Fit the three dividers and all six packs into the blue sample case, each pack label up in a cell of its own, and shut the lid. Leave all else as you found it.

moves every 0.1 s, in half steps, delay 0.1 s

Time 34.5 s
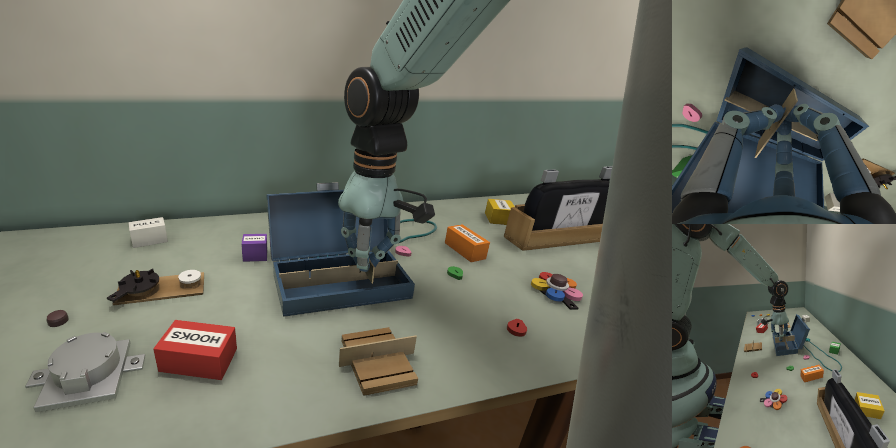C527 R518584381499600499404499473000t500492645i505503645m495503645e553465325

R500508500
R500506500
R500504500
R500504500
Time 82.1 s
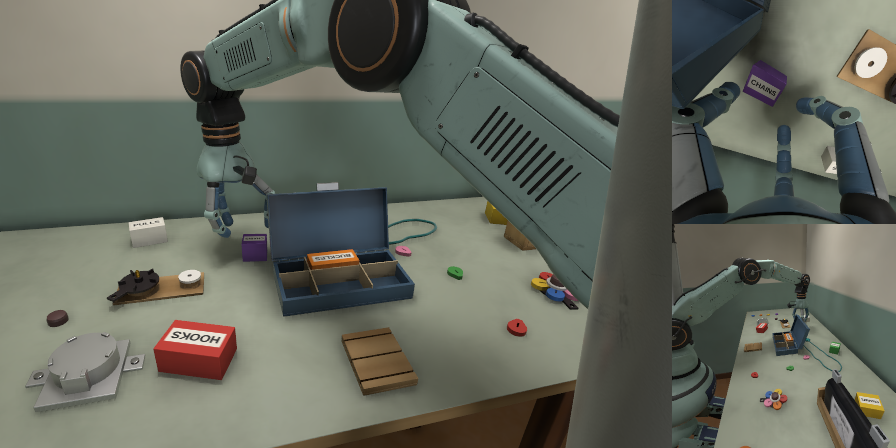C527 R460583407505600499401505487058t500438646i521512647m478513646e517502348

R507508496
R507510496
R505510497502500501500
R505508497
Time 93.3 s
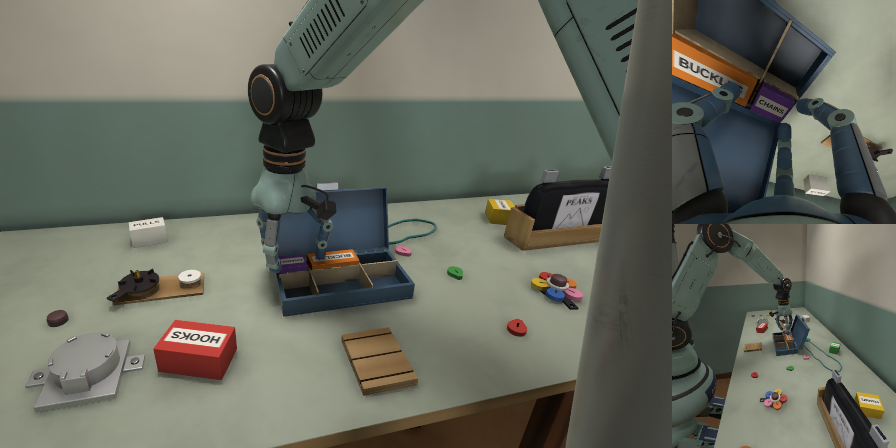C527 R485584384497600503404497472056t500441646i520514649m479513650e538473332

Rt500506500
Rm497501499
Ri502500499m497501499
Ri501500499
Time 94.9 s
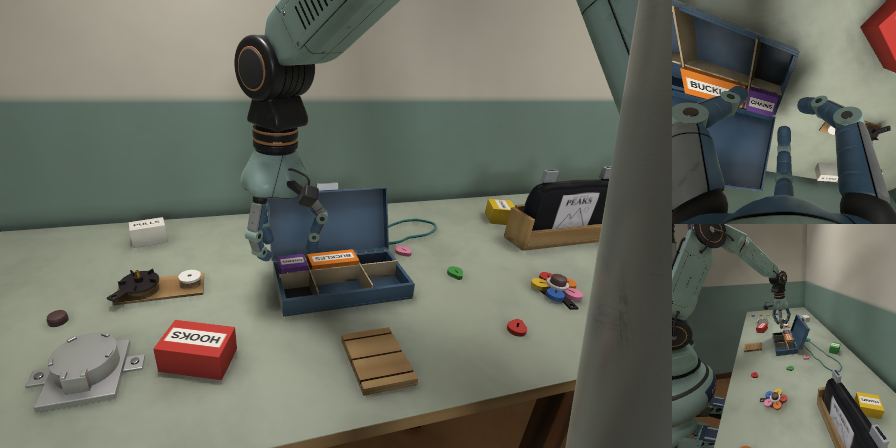C527 R482576377498600503400498499054t500447646i523514647m477513646e541469327

R489490479498536501500
R487492478498534499500
R487494478498534499500
R487494478498536501500
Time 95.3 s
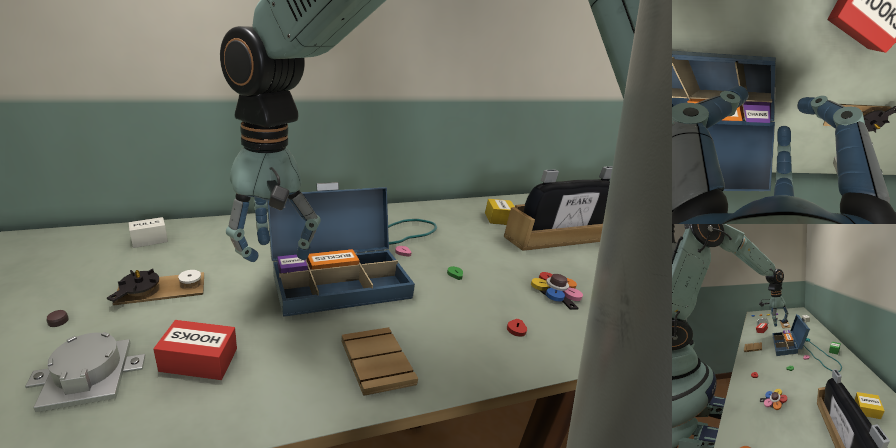C527 R479574373498600502403497526054t500447646i523514647m477513646e540468325

R488496476498536501500
R488498476498536499500
R487500478498534499500
R485500477500534500500
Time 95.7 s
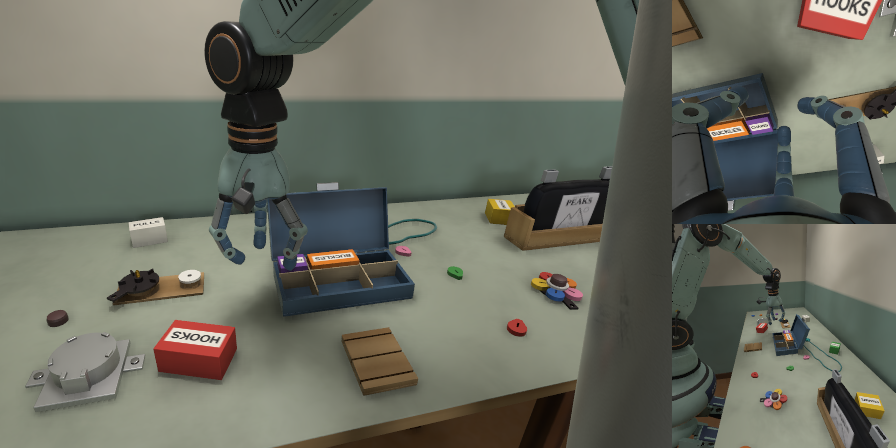C527 R477573368498600502413498548054t500447646i523514647m477513646e540468323

R485500477500536500500
R485500477498536499500
R485502477498536501500
R485502477498536501500
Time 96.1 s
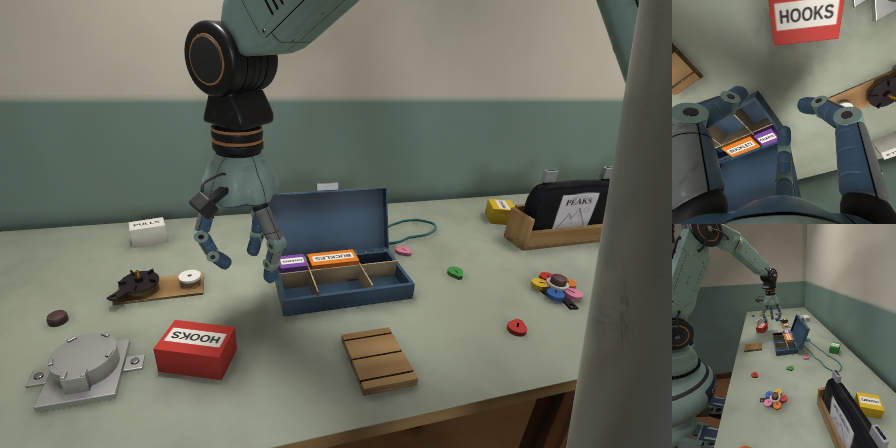C527 R474573363499600501429498570054t500447646i523514647m477513646e539468322

R486502476498534499500
R485502477498536499500
R485502477500536500500
R485502477500536500500
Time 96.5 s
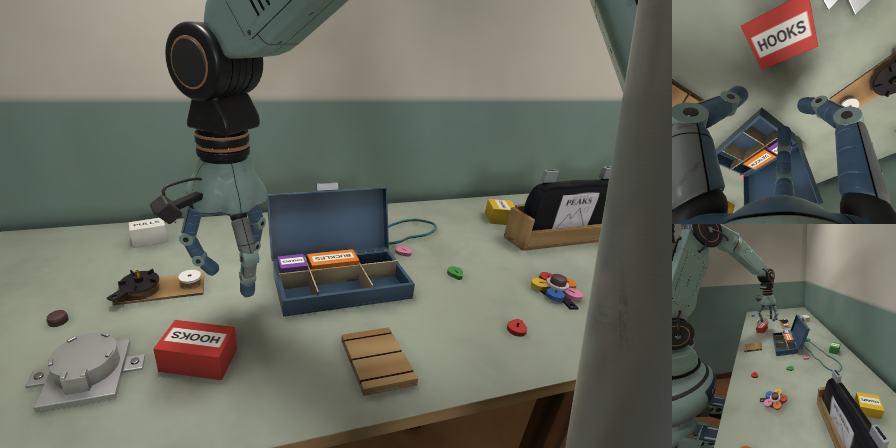C527 R470574358499600501453499589054t500447646i523514647m477513646e537468321

R485502477498534499500
R485504477498536499500
R487508478500536500500
R487512480500534500500
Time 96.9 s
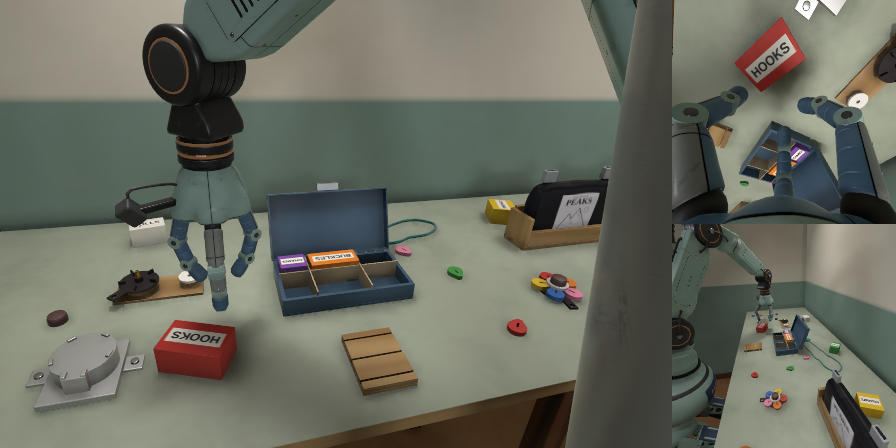C527 R468574353500600501476499597054t500447646i523514647m477513646e536468320

R487514480498534499500
R489516480498536499500
R490516483500534500500
R492516483499526502500
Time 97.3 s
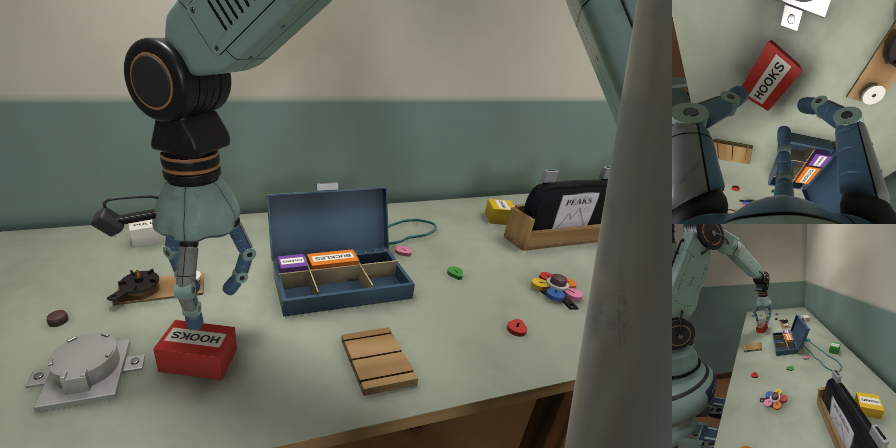C527 R465578349500600500505500600054t500447646i523514647m477513646e533470320

R493516486499516502500
R495512488
R496508493
hold
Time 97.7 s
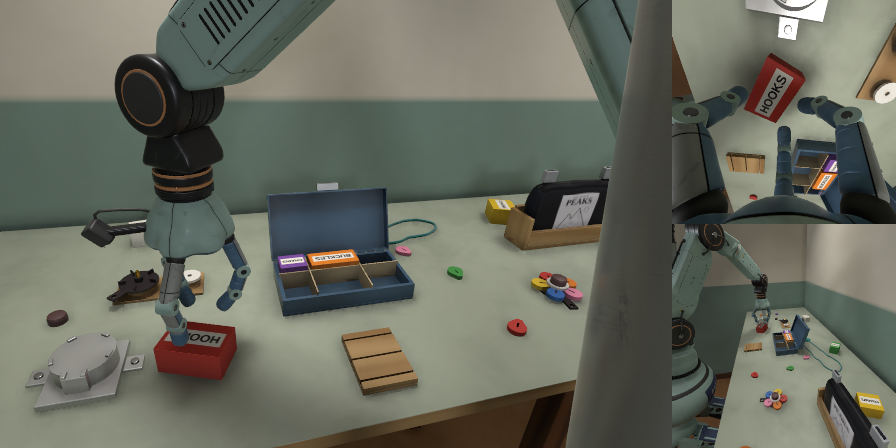C527 R464581346500600500513500599054t500447646i523514647m477513646e531470319

R501502498
hold
hold
Rt500493500i504502499m495502500
Ri504502500m495503500
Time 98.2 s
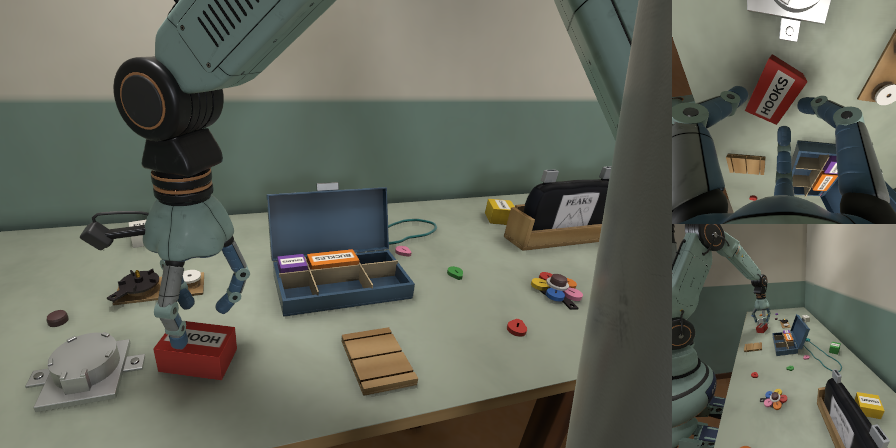C527 R464581346500600500512500599054t500447646i523514647m477513646e531470319

Ri505502500m495503500
Rt500496500i505503500m495503500
Rt500497500i505503500m494503500
Ri505503500m494503500
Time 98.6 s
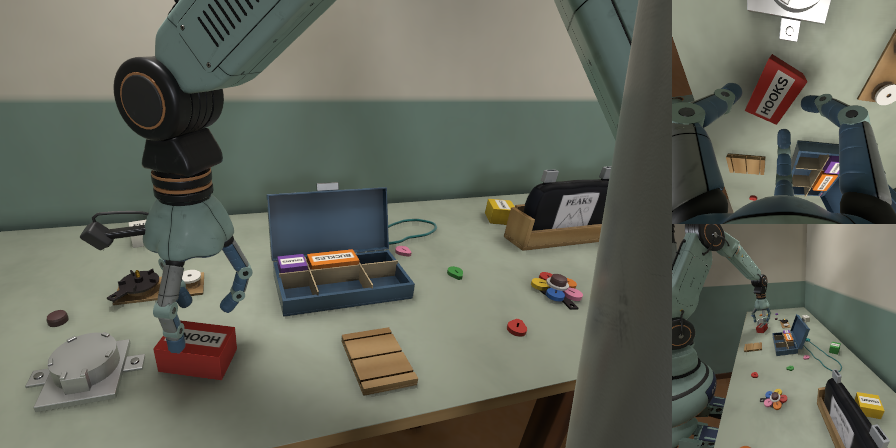C527 R464581346500600500512500599068t500439646i528516646m471517646e531470319

Ri506503500m494503500
Ri506503500m494503500
Ri506503500m494504500
Ri505503500m496503500
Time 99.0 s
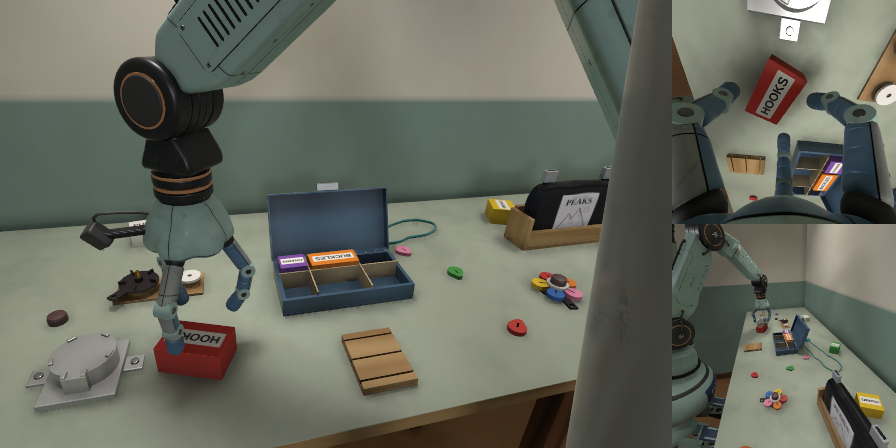C527 R464581346500600500512500599079t500438646i534520647m464520646e531470319

Ri504502500
hold
hold
R499504502
R498508501
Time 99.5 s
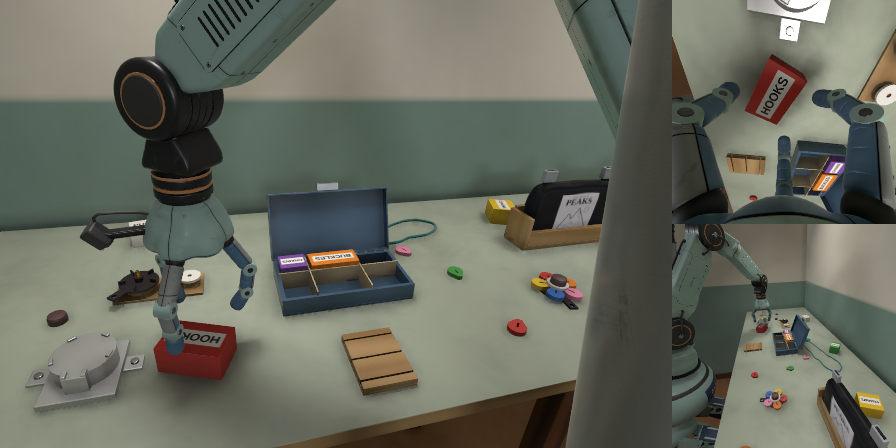C527 R464581346500600500512500599085t500438646i539522646m462523646e531470320

R498512501
R499512502
R501510502
R499510502
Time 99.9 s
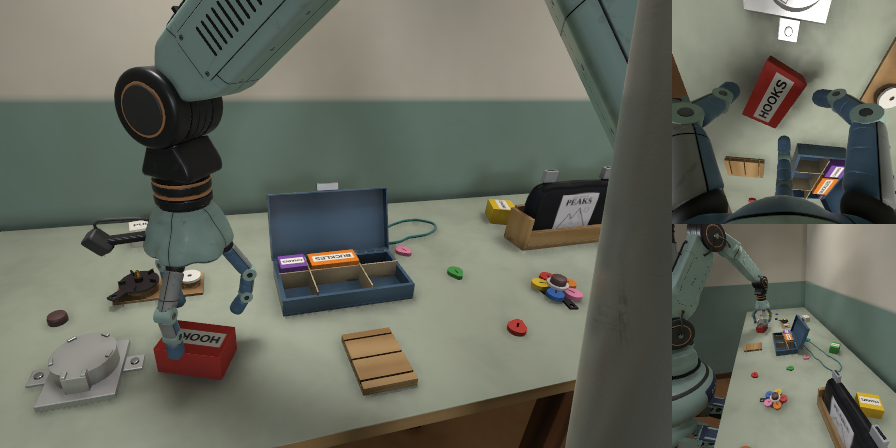C527 R463583346500600500512500599085t500438646i539522646m461523646e530471320

R499512502
R499512502
R499512502
R499510502
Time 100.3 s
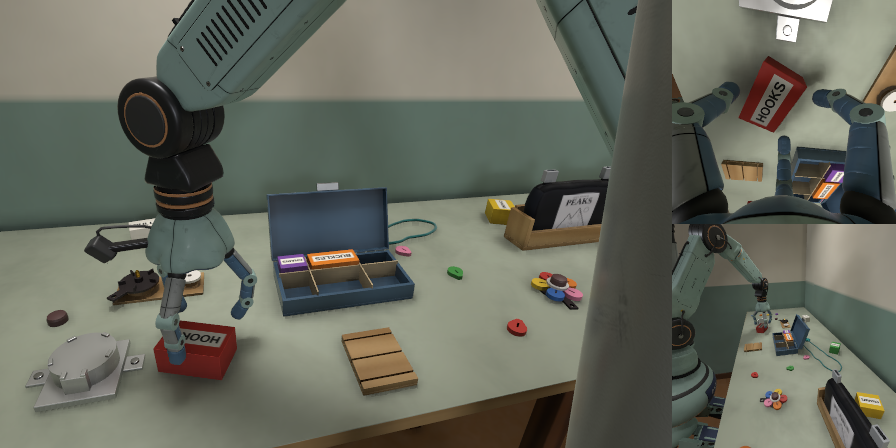C527 R463586347500600500512500599085t500438646i539522646m461523646e529472321

R500510500
R500510500
R500512500
R500512500501502498500
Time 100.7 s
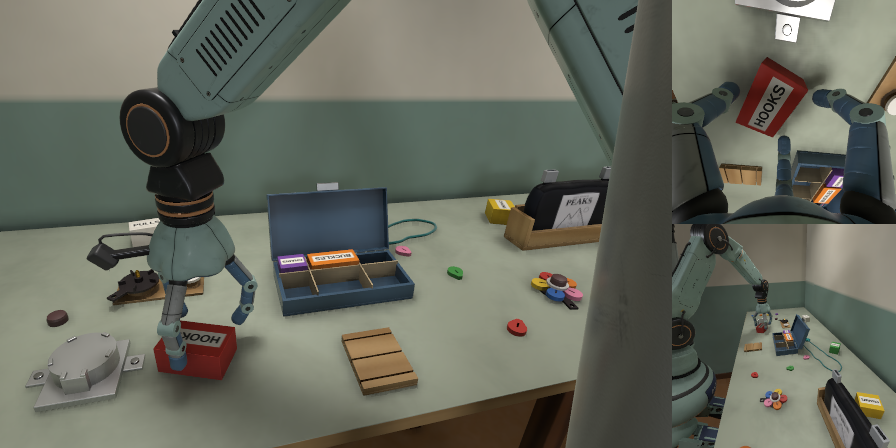C527 R463588347500600500512500599085t500438646i539522646m461523646e528473321

R500508500
R498504499500500500500
hold
hold
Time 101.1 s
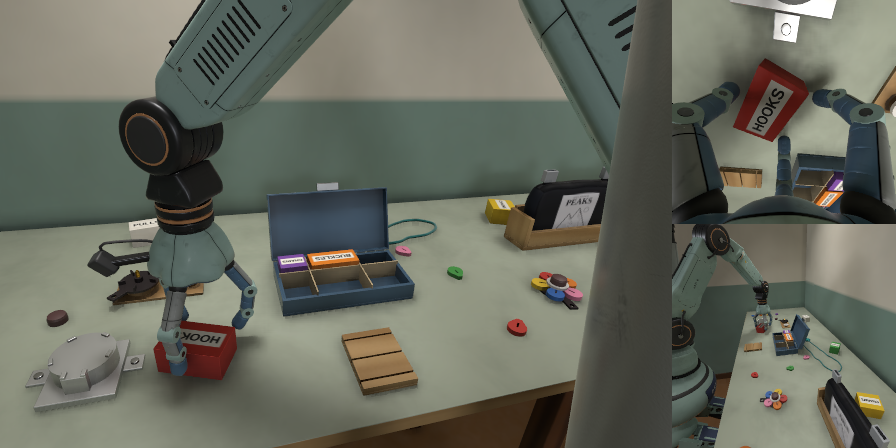C527 R463590347500600500513500599085t500438646i539522646m461523646e527474322

Rt500511500i495497500m505497500
Rt500512500i497499501m503498501
Rt500512500i497499501
Rt500511500i497499501m503498501
Rt500509500i497498501m503498501
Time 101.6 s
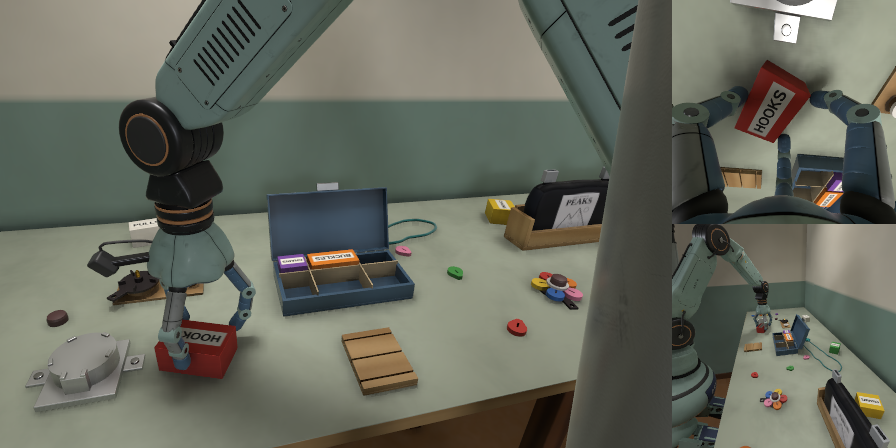C527 R463590347500600500513500599073t500449646i536521647m464521647e527474322

Rt500508500i497498501m503498501
Rt500509500m503498501
Rt500510499i498497501m502497501
Rt500511499i498496501
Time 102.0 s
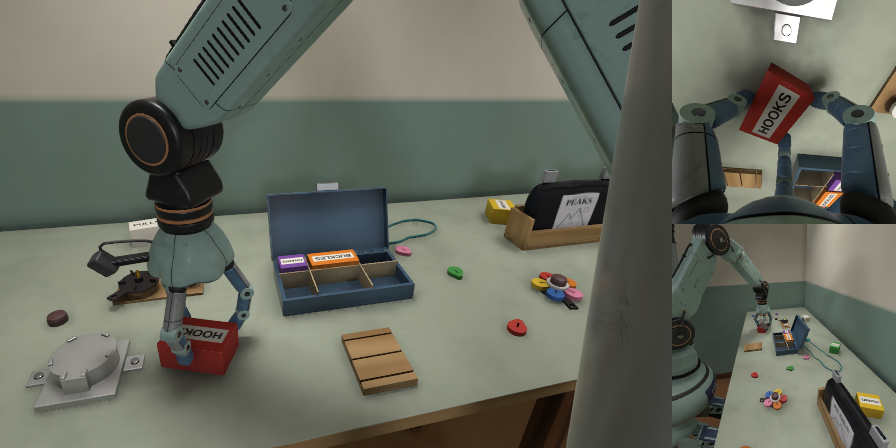C527 R463590347500600500513500599067t500455647i534521649m466521649e527474322

Rt500511498i499495501m501495501
Rt500512498m501494501
Rm500493501
R502500501
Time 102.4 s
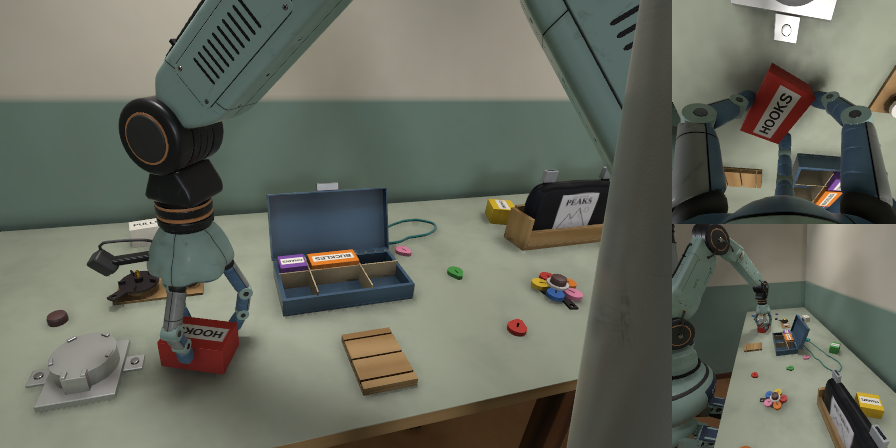C527 R463590347500600500513500599067t500456647i534521650m466521650e527474322

R501490502
R501476502
R501454502500498500500
R507440506500496500500
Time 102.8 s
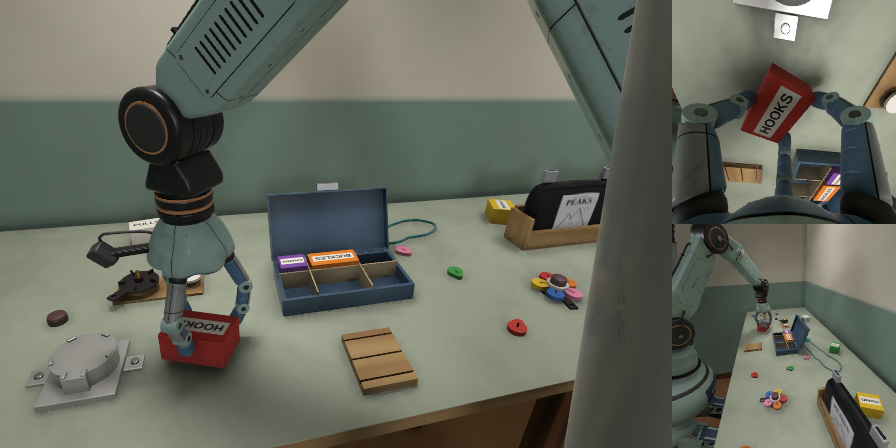C527 R463584347500600500512500599067t500457647i534522650m465521651e529472321

R525448517500490500500
R544460530500486500500
R556478540501484498500
R559490544501482498500
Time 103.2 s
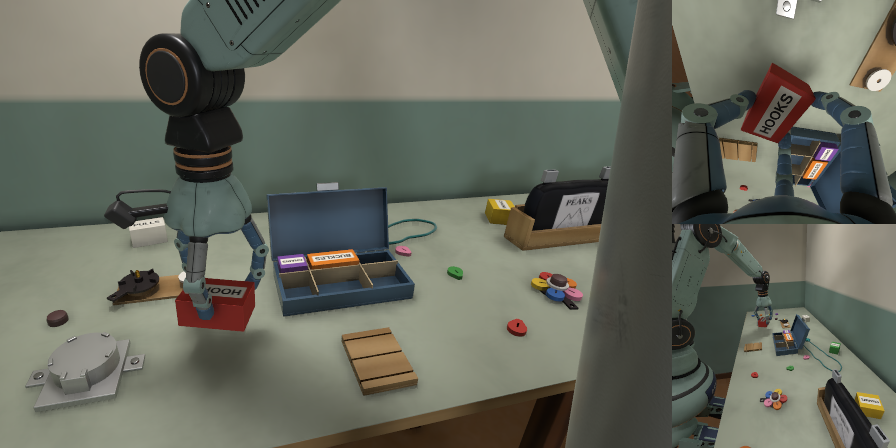C527 R470576352500600500504500600067t500457647i534522650m465521651e536468319

R558496546501484498500
R558498548501484498500
R558498546502484499500
R560498547502484499500
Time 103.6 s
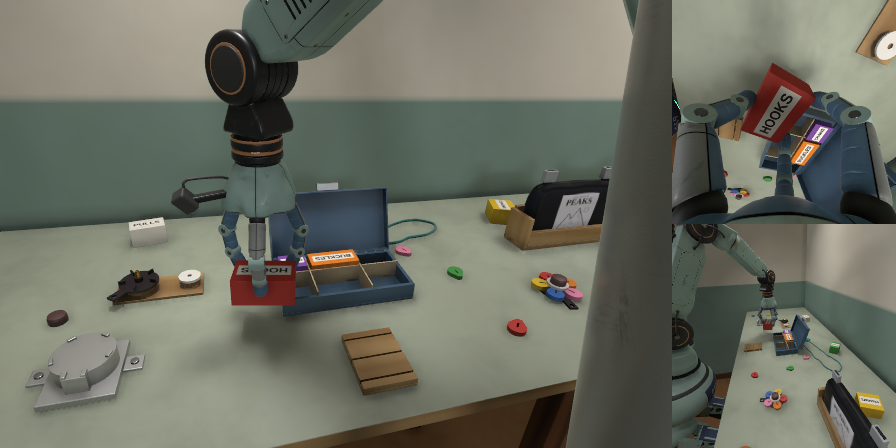C527 R483575362501600501491500600067t500457647i534522650m465521651e542466320

R560498547501484498500
R560498549501482498500
R560498547501484498500
R558500546500486500500
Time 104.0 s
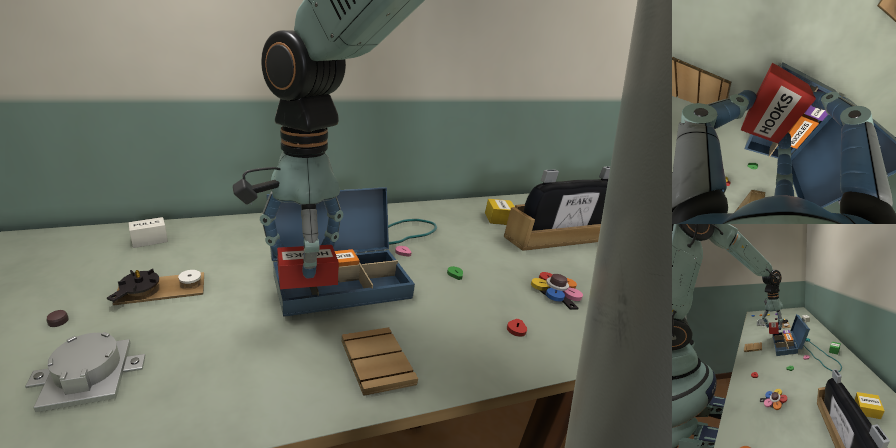C527 R496574373501600501479499598067t500457647i534522650m465521651e548465322

R551508540500492500500
R543518534502496499500
R525524521
R510524509
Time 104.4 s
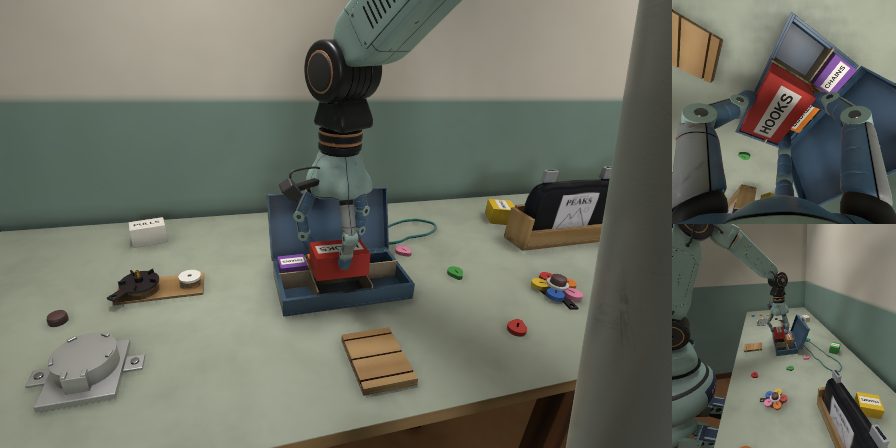C527 R506577381501600502473499596067t500457647i534522650m465521651e550465324

R503514503
hold
R500500500
hold
hold
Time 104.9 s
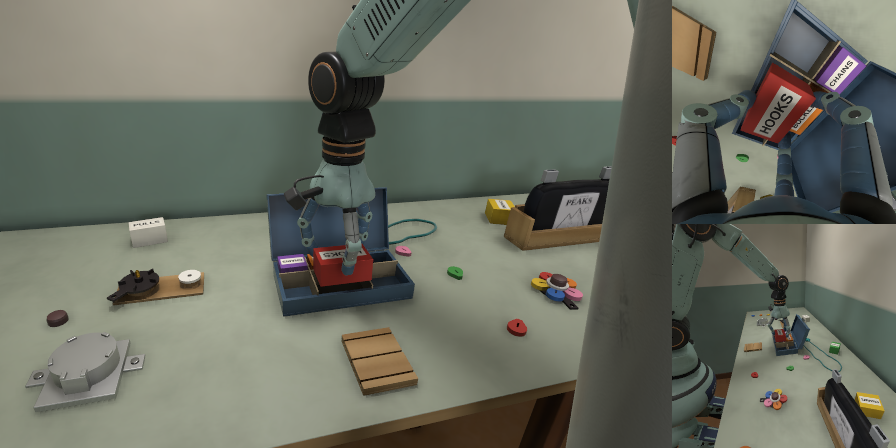C527 R507580382501600502473498596067t500457647i534522650m465521651e550466325

R499500498
R499502498
R499504498
R499504498
R499504498
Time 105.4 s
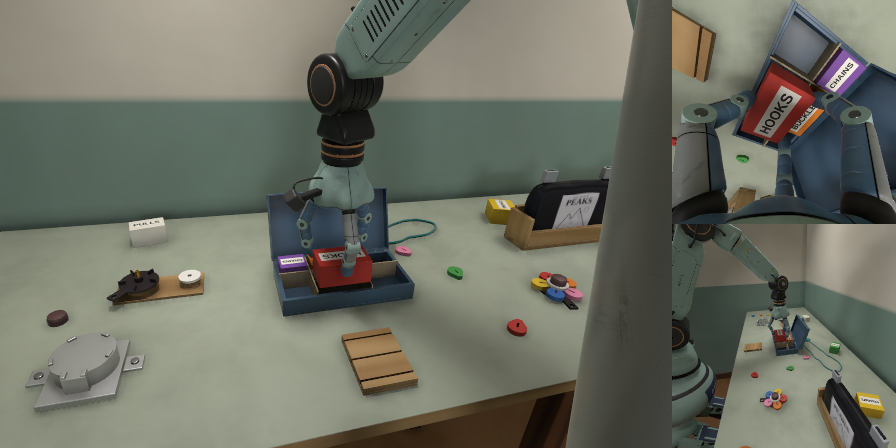C527 R507580381501600502473498596067t500457647i534522650m465521651e550466326

hold
R500504500
R500504500
R500504500
